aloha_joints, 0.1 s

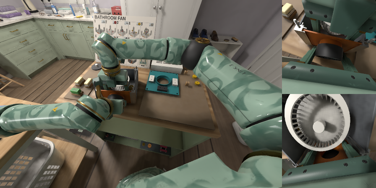R joints 103 11 -89 84 -120 111 57, 501 0 911, -10 3 -99, -35 -94 1, 80. L joints 86 25 -86 133 73 -116 121, 457 18 906, 63 -22 -74, -34 -94 -1, 77. Torso joints 234. Base. Head -17 50. Camera 186 -22 1263, 61 -19 -77, -29 -96 0
[1.502, 0.432, -1.507, 2.328, 1.273, -2.020, 2.115, 0.70, 1.792, 0.194, -1.549, 1.470, -2.098, 1.942, 1.001, 0.73, 0.234, 0.000, 0.000, 0.000, -0.296, 0.874]

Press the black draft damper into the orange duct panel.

[1.500, 0.432, -1.507, 2.322, 1.267, -2.014, 2.107, 0.61, 1.792, 0.195, -1.549, 1.470, -2.098, 1.942, 1.001, 0.73, 0.234, 0.000, 0.000, 0.000, -0.295, 0.874]
